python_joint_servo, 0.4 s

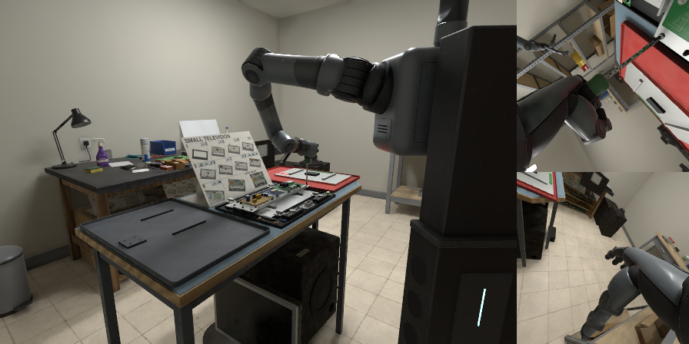R joints 82 120 -105 114 108 -29 -12, 469 -515 183, 0 0 -100, 98 21 0, 96, tips 17 -26 116, 31 121 114, 6 122 115, -20 122 111. L joints 90 81 -126 96 -117 -38 118, 609 240 175, 98 -14 -16, 17 97 17, 0, tips 23 -35 94, 25 -44 67, 6 -39 65, -13 -36 59. Torso joints 730. Base. Camera -684 453 370, 98 2 -22, 1 -100 -1
right.servo_j([1.423, 2.089, -1.833, 1.995, 1.890, -0.498, -0.212])
right.gripper.move(0.096)
right.move_thumb(0.017, -0.026, 0.116)
right.move_index(0.031, 0.121, 0.114)
right.move_middle(0.006, 0.122, 0.115)
right.move_ring(-0.020, 0.122, 0.111)
left.servo_j([1.576, 1.419, -2.207, 1.683, -2.043, -0.656, 2.055])
left.gripper.move(0.000)
left.move_thumb(0.023, -0.035, 0.094)
left.move_index(0.025, -0.044, 0.067)
left.move_middle(0.006, -0.039, 0.065)
left.move_ring(-0.013, -0.036, 0.059)
torso.move(0.730)
base.move(0.000, 0.000, 0.000)

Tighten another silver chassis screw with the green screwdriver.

right.servo_j([1.425, 2.089, -1.831, 1.994, 1.892, -0.503, -0.212])
right.move_thumb(0.016, -0.030, 0.114)
right.move_index(0.030, 0.121, 0.114)
left.servo_j([1.619, 1.313, -2.244, 1.534, -2.366, -0.887, 2.320])
left.move_thumb(0.023, -0.036, 0.094)
left.move_index(0.025, -0.045, 0.064)
left.move_middle(0.006, -0.040, 0.059)
left.move_ring(-0.013, -0.037, 0.057)
torso.move(0.729)
